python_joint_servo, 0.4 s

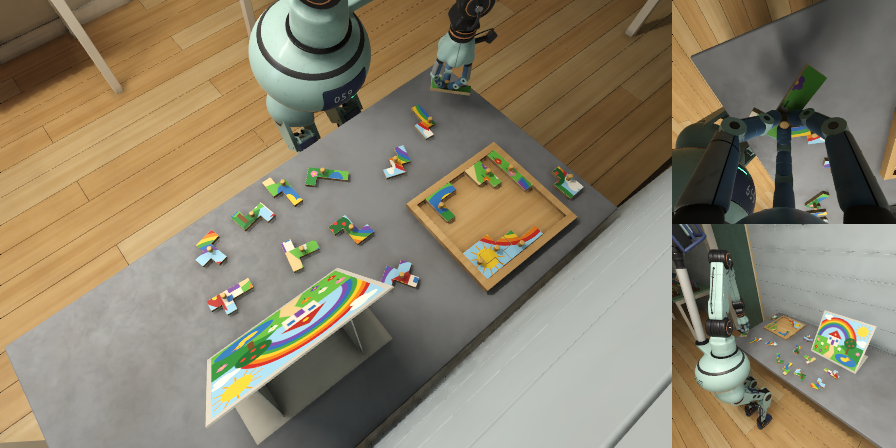R joints -38 20 139 -20 15 105, 223 196 79, -1 0 -100, 67 -75 0, 8, tips 0 -12 147, 11 7 146, -9 5 146. Torso joints 255. Base. Camera 679 -517 932, -34 25 -91, 63 78 -2
arm.servo_j([-0.659, 0.341, 2.431, -0.356, 0.268, 1.839])
arm.gripper.move(0.008)
arm.move_thumb(0.000, -0.012, 0.147)
arm.move_index(0.011, 0.007, 0.146)
arm.move_middle(-0.009, 0.005, 0.146)
torso.move(0.255)
base.move(0.000, 0.000, 0.000)

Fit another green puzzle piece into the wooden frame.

arm.servo_j([-0.624, 0.334, 2.397, -0.305, 0.301, 1.450])
arm.gripper.move(0.000)
arm.move_thumb(0.000, -0.007, 0.144)
arm.move_index(0.006, 0.003, 0.143)
arm.move_middle(-0.004, 0.002, 0.143)
